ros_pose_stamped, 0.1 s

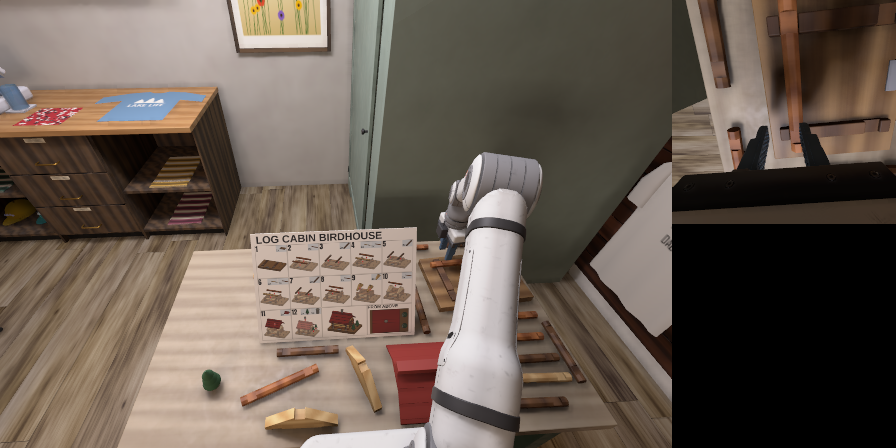R 663 -247 74, 0 0 -100, -100 -6 0, 36. Base. Head -4 42. Camera 7 145 793, 75 -5 -66, -6 -100 0
pose: {position: {x: 0.6634, y: -0.2474, z: 0.0740}, orientation: {x: 0.729, y: -0.685, z: 0.001, w: 0.002}}
gripper: {position: 0.0362}
base: {forward: 0.0000, left: 0.0000, turn_left: 0.000}
head: {pan: -0.063, tilt: 0.725}

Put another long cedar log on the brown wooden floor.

pose: {position: {x: 0.6916, y: -0.1999, z: 0.0710}, orientation: {x: 0.722, y: -0.692, z: 0.001, w: 0.002}}
base: {forward: -0.0001, left: 0.0000, turn_left: 0.000}
